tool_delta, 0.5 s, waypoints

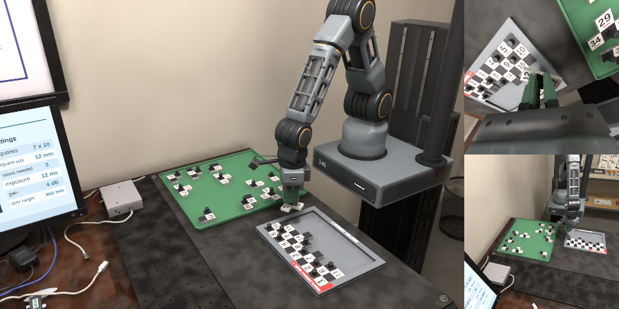R 136 575 872, -1 100 0, 3 0 100, 11. Base. Camera 1441, -2 45 89, 100 4 0

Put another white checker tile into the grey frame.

R425362504501499551489 B500500500
